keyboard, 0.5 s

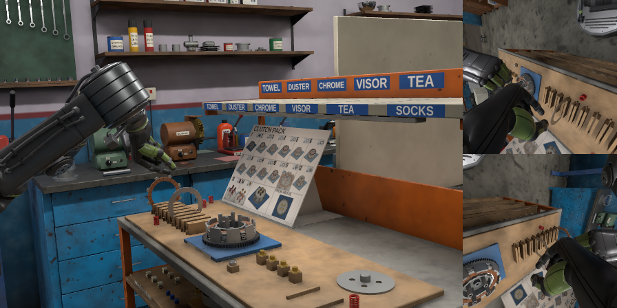R -167 191 1180, 74 62 25, -61 47 64, 4, tips 15 33 124, 16 60 125, 6 43 74, -10 40 66, -21 39 59. L -241 188 1333, 49 74 46, -21 -40 89, 1, tips 15 -35 124, 16 -59 125, 6 -44 74, -10 -40 66, -22 -39 59. Base. Camera 398, -1 14 99, 100 5 0

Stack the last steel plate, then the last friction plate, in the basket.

R> a28 f25 w111 i9 e13 j21 L> a24 f15 w110 k20 q14 j3
